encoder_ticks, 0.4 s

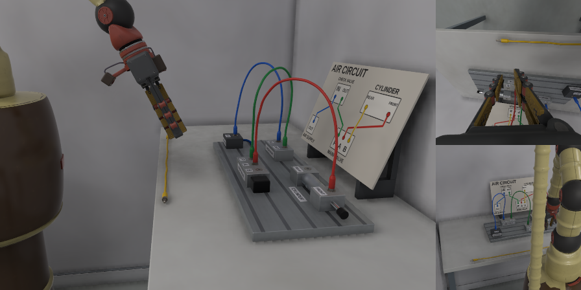R joints 28 -12 57 106 5 1 -26, 476 -235 942, 40 -21 -89, 15 97 -16, 28. Torso joints 257. Camera 322 -1012 1138, 30 91 -29, 95 -32 0
2366,1914,2700,3256,2109,2062,1748,28,257

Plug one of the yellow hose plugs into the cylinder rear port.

2380,1993,2604,3281,2078,2140,2082,28,257
